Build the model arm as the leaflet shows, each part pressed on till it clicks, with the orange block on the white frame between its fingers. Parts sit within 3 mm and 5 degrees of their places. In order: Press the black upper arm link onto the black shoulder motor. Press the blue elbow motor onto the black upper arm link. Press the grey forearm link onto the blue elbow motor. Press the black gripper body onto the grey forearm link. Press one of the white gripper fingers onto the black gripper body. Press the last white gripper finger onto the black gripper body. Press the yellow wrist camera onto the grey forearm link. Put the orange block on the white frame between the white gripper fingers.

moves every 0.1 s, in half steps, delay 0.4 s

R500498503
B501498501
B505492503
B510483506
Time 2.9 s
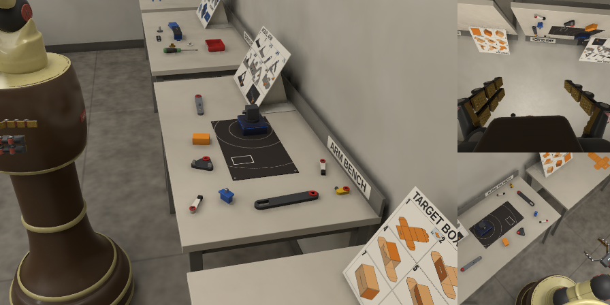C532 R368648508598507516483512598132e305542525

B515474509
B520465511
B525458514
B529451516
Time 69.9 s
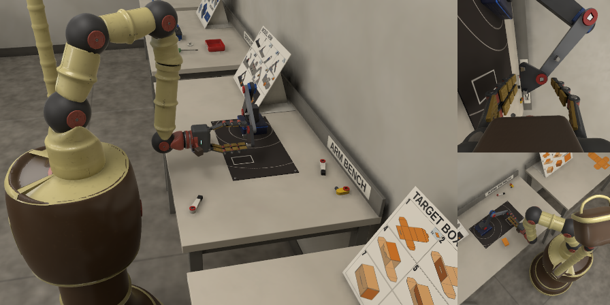C532 R506699594598506516505400502082e442591586

R433484397515538551500
R443490391523538554472
R459496390530534553500
R467500394532530552486
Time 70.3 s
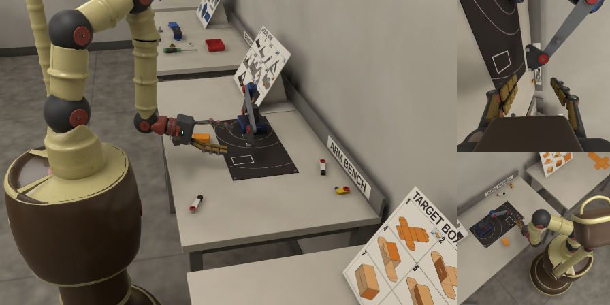C532 R491696581594533496533406499073e424568581

R472506400529524549500
R477510409526518546500
R480514415524514543500
R479518418522508544500
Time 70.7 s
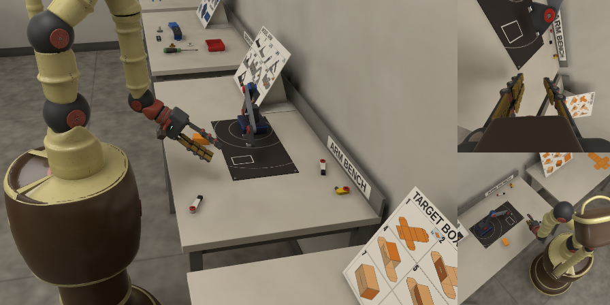C532 R482696560574566486561426473042e412548556

R476522417519502547500
R474526417518498548500e537502455
R470534423516492547500e577504455
R470538431514486544500
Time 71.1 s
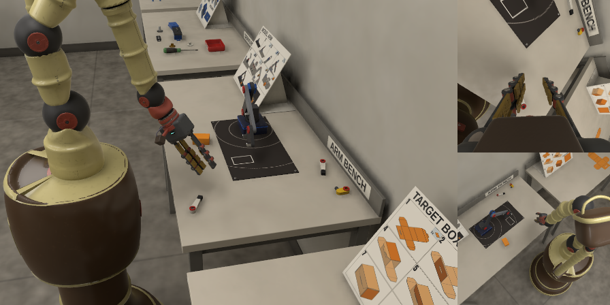C532 R478699543549587494577454456042e405542539

R474536448510484536500
R480530464507486526500
R484518482503490516500
R486508493499494508500
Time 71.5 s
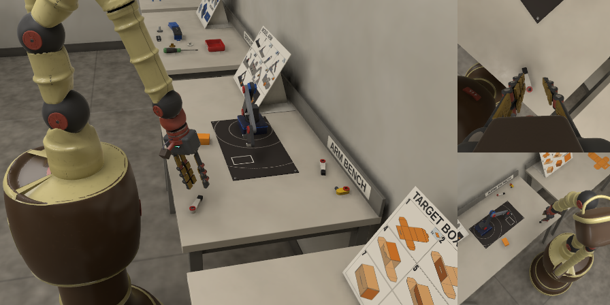C532 R472705529519598507589486457042e415542529

R494502500
hold
hold
hold
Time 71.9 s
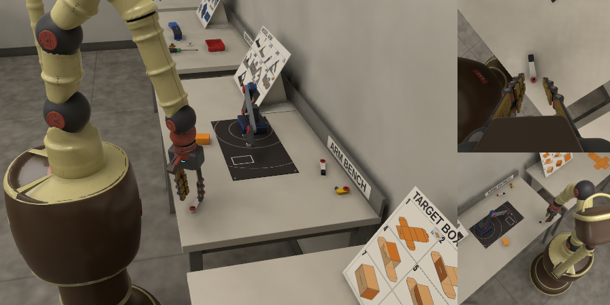C532 R469710524505599512593500464042e425545524

hold
hold
hold
R500498503
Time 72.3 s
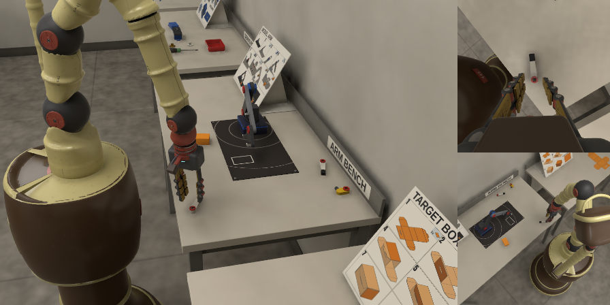C532 R470710524504599511593500464042e426545524

hold
R498498501
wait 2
R498510501
R501524504
R502540506
